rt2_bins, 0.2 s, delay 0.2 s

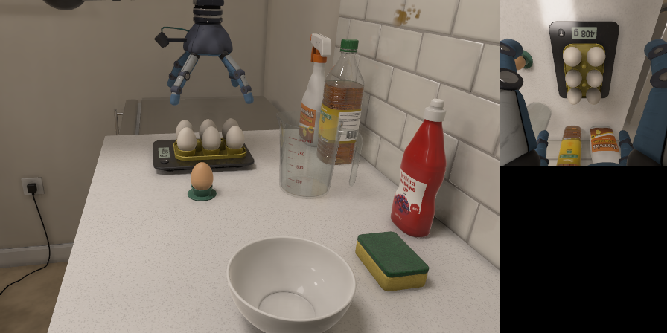R 538 38 1060, 0 0 -100, 71 71 0, 150, tips 0 -106 133, 106 0 134, 0 106 134, -106 0 134. Base. Camera 428 -835 1281, 21 89 -41, 98 -22 4

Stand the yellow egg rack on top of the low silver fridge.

0 128 128 113 128 128 128 0 128 128 128 128 128 128 128 128 128 128 128 128 128 128 128
